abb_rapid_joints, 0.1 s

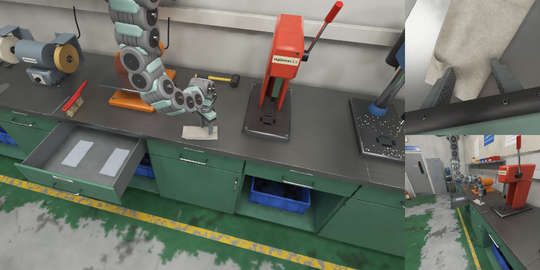R joints -26 -2 15 23 29 -29 -147, 428 17 865, -1 -3 -100, 10 99 -3, 60. Torso joints 601. Base. Camera -257 -671 1876, 46 49 -74, 73 -69 0
MoveAbsJ [-25.7,-2.2,15.4,23.0,29.1,-28.8,-147.2], vmax, fine, tool0;
g_MoveTo 60.0;
Set_torso [601.2];
Set_base [0.0,0.0,0.0];

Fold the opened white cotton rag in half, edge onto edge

MoveAbsJ [-24.8,-2.5,15.8,23.1,30.0,-28.4,-147.9], vmax, fine, tool0;
g_MoveTo 68.7;
Set_base [-0.1,0.0,0.0];
